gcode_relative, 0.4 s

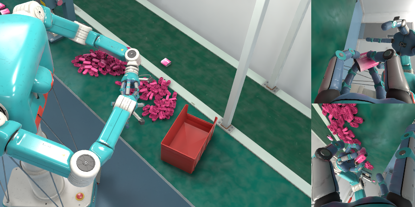R 441 58 154, 0 67 -74, -100 0 0, 97, tips 0 -56 123, 94 0 111, 0 54 123, -96 0 108. L 439 111 115, -3 -96 -27, 68 -22 70, 23, tips 0 19 120, 18 0 121, 0 -17 120, -16 0 122. Camera 539 -938 1376, 1 64 -77, 100 2 3

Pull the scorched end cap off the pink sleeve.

T1 G91 G1 X-0.3 Y5.8 Z-5.4 A-0.4 B-0.2 C0.1 S69.6
T1 M100 (thumb) 0.0 10.2 0.2
T1 M100 (middle) 0.0 -14.0 -7.7
T2 G91 G1 X0.0 Y0.0 Z0.0 A0.0 B0.0 C0.0 S7.5
